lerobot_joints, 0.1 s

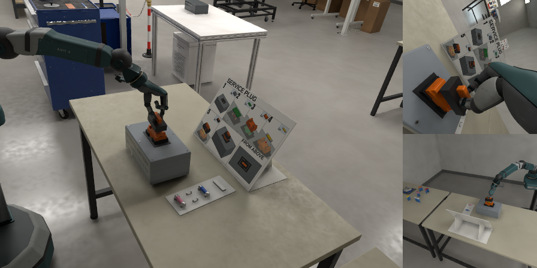R joints -54 55 45 38 -34, 528 630 207, 37 -7 -93, 16 99 -1, 3, tips 15 32 124, 16 57 126, 6 44 67. Torso joints 608. Base. Camera 1409 63 816, -63 56 -54, 62 78 9
{"j1.pos": -53.8, "j2.pos": 55.3, "j3.pos": 45.1, "j4.pos": 37.7, "j5.pos": -34.3, "grip.pos": 4, "thumb_x.pos": 15.5, "thumb_y.pos": 31.7, "thumb_z.pos": 124.1, "index_x.pos": 15.9, "index_y.pos": 56.6, "index_z.pos": 125.7, "middle_x.pos": 6.2, "middle_y.pos": 43.6, "middle_z.pos": 67.2, "t1.pos": 608.3, "forward.pos": 0.0, "left.pos": 0.0, "turn_left.pos": 0.0}

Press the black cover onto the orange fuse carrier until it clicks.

{"j1.pos": -54.0, "j2.pos": 55.1, "j3.pos": 46.1, "j4.pos": 37.0, "j5.pos": -34.3, "grip.pos": 0, "thumb_x.pos": 15.7, "thumb_y.pos": 36.4, "thumb_z.pos": 122.9, "index_x.pos": 16.8, "index_y.pos": 51.4, "index_z.pos": 124.1, "middle_x.pos": 6.1, "middle_y.pos": 43.5, "middle_z.pos": 67.5, "t1.pos": 608.4, "forward.pos": 0.0, "left.pos": 0.0, "turn_left.pos": 0.0}
